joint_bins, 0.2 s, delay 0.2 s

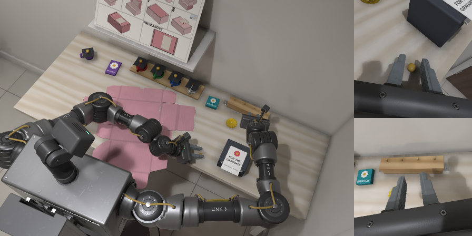R joints 94 73 -93 102 -43 -15 -75, 636 -484 917, 76 10 -64, 13 -99 0, 24. L joints 68 -17 -91 86 -34 -48 -83, 434 -321 808, 42 -70 -58, -86 -51 0, 27. Torso joints 606. Camera -146 -412 2138, 46 16 -87, 38 -93 3

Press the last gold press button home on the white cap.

128 128 128 128 128 128 128 57 127 128 125 128 132 128 127 63 128
